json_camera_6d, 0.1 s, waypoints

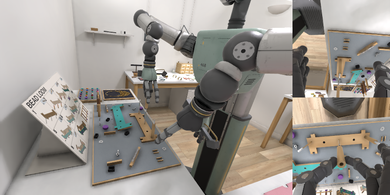R 5 -10 734, -6 94 32, 33 32 -89, 11, tips 0 -15 144, 23 78 145, 0 13 147, -23 77 145. L 110 134 471, -21 69 69, -94 4 -33, 126, tips 0 76 145, 23 -74 147, 0 -74 147, -23 -74 147. Camera 456, 9 -93 -37
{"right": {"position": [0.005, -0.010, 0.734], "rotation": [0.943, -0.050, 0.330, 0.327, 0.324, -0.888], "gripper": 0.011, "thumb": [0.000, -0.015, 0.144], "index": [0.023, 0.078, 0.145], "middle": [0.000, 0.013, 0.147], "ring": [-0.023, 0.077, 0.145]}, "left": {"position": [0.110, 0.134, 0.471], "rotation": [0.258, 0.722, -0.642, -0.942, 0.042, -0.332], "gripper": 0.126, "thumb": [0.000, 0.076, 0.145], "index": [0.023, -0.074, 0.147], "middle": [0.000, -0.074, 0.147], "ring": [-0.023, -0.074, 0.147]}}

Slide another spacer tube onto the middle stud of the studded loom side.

{"right": {"position": [0.004, -0.004, 0.736], "rotation": [0.943, -0.051, 0.329, 0.327, 0.330, -0.885], "gripper": 0.000, "thumb": [0.000, -0.010, 0.142], "index": [0.023, 0.078, 0.145], "middle": [0.000, 0.004, 0.142], "ring": [-0.023, 0.077, 0.145]}, "left": {"position": [0.110, 0.133, 0.471], "rotation": [0.258, 0.721, -0.643, -0.942, 0.041, -0.332], "gripper": 0.126, "thumb": [0.000, 0.076, 0.145], "index": [0.023, -0.074, 0.147], "middle": [0.000, -0.074, 0.147], "ring": [-0.023, -0.074, 0.147]}}
